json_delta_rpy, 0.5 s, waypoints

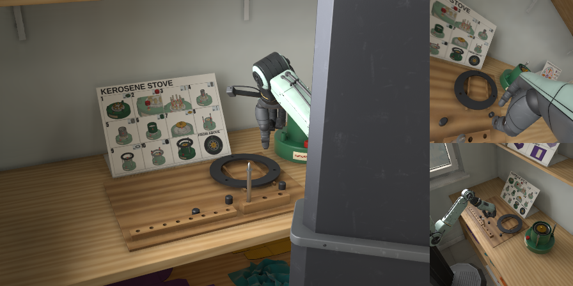R 395 248 202, 2 0 -100, 100 5 2, 13, tips 19 33 148, 21 79 150, 8 53 90, -14 49 80. Base. Camera -787 89 721, 88 23 -41, 24 -97 -2

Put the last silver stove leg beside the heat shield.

{"arm": {"position": {"x": -66.1, "y": 35.2, "z": -19.6}, "rotation": {"roll": 0.5, "pitch": 1.0, "yaw": 2.3}, "grip": 0.11, "thumb": {"thumb_x": 0.1, "thumb_y": -0.2, "thumb_z": 0.0}, "index": {"index_x": -0.1, "index_y": -0.2, "index_z": -0.1}, "middle": {"middle_x": 0.0, "middle_y": -0.8, "middle_z": -0.7}, "ring": {"ring_x": 0.0, "ring_y": 0.0, "ring_z": -0.3}}, "base": {"forward": 0.3, "left": -0.1, "turn_left": 0.0}}
